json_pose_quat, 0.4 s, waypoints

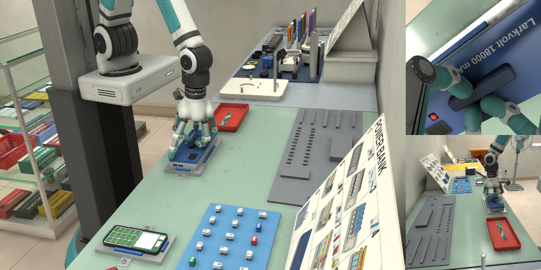R 406 -121 805, -9 -2 -100, 98 16 -10, 15, tips 0 -15 133, 97 -32 140, 9 13 133, -10 13 133, -97 -32 140. Base. Camera 972 -1015 1343, -46 77 -44, 87 48 -7
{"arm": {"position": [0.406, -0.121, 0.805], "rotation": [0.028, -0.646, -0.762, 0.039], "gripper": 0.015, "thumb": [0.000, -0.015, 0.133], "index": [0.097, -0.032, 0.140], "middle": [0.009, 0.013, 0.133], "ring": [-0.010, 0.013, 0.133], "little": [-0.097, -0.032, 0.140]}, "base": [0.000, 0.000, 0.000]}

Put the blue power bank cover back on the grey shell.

{"arm": {"position": [0.406, -0.121, 0.802], "rotation": [0.028, -0.646, -0.762, 0.040], "gripper": 0.013, "thumb": [0.000, -0.016, 0.132], "middle": [0.010, 0.013, 0.133], "ring": [-0.010, 0.013, 0.132], "little": [-0.097, -0.031, 0.141]}}
